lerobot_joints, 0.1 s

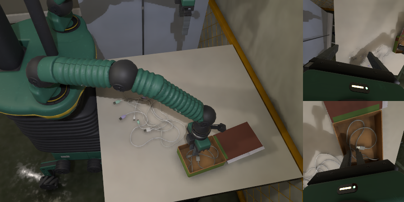R joints 22 68 10 59 -12 54 -26, 610 -361 800, 0 -1 -100, 27 -96 0, 18. L joints -12 39 0 55 0 86 12, 584 82 1103, 0 0 -100, 0 -100 0, 110. Torso joints 631. Base. Camera 389 -831 1809, 5 59 -81, 100 -6 2
{"right_j1.pos": 21.6, "right_j2.pos": 67.5, "right_j3.pos": 10.5, "right_j4.pos": 59.4, "right_j5.pos": -12.4, "right_j6.pos": 53.8, "right_j7.pos": -26.0, "right_grip.pos": 16, "left_j1.pos": -12.1, "left_j2.pos": 38.7, "left_j3.pos": 0.4, "left_j4.pos": 55.0, "left_j5.pos": -0.3, "left_j6.pos": 86.3, "left_j7.pos": 12.5, "left_grip.pos": 100, "t1.pos": 630.8, "forward.pos": 0.0, "left.pos": 0.0, "turn_left.pos": 0.0}

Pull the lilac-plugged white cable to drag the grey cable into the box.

{"right_j1.pos": 21.7, "right_j2.pos": 65.8, "right_j3.pos": 10.6, "right_j4.pos": 59.9, "right_j5.pos": -12.2, "right_j6.pos": 55.0, "right_j7.pos": -26.0, "right_grip.pos": 16, "left_j1.pos": -12.1, "left_j2.pos": 38.6, "left_j3.pos": 0.4, "left_j4.pos": 55.1, "left_j5.pos": -0.3, "left_j6.pos": 86.2, "left_j7.pos": 12.5, "left_grip.pos": 100, "t1.pos": 630.9, "forward.pos": 0.1, "left.pos": 0.1, "turn_left.pos": 0.0}
